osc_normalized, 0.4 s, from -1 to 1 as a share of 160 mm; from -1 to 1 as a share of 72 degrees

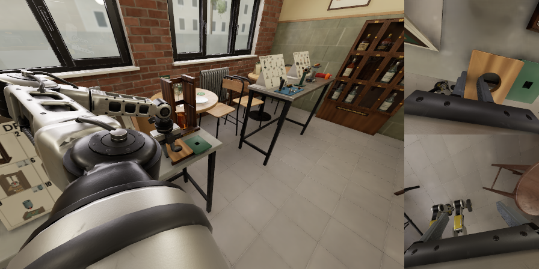R 325 -301 203, 0 0 -100, 0 -100 0, 110. L 178 534 53, 0 0 -100, 99 14 0, 23. Base. Head 60 35. Camera 84 76 465, 41 71 -58, 87 -50 0

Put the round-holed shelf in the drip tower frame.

[0.000, 0.000, 0.000, 0.000, 0.000, 0.000, -1.00, -0.003, -0.004, 0.123, 0.000, 0.000, 0.000, 1.00, 0.000, 0.000, 0.000, 0.000, 0.000]
